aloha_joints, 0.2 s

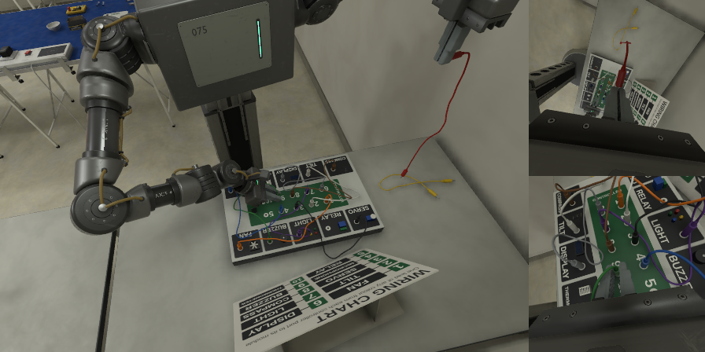R joints 69 22 -122 120 -9 -38 -106, 349 23 65, 17 66 -73, 97 -25 0, 11. L joints 156 35 -135 107 -79 48 53, 441 339 516, 0 0 -100, 100 -3 0, 2. Torso joints 795. Base. Camera 774 -129 831, -55 15 -82, 36 93 -6
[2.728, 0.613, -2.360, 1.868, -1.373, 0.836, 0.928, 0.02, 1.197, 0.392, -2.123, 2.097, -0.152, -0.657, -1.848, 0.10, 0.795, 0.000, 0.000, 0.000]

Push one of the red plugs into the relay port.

[2.727, 0.612, -2.361, 1.867, -1.373, 0.836, 0.927, 0.00, 1.195, 0.392, -2.123, 2.094, -0.151, -0.656, -1.851, 0.24, 0.794, 0.000, 0.000, 0.000]
